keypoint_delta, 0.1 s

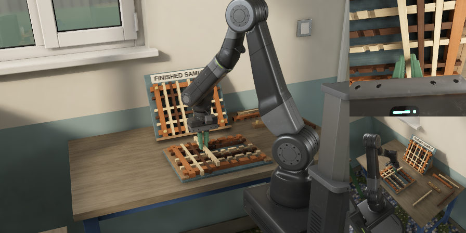R 77 631 1276, 1 100 -1, -96 0 -29, 11. Base. Camera 1481, -2 36 93, 100 6 0

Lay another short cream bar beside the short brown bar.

R501505501489499497510499503 B500500500
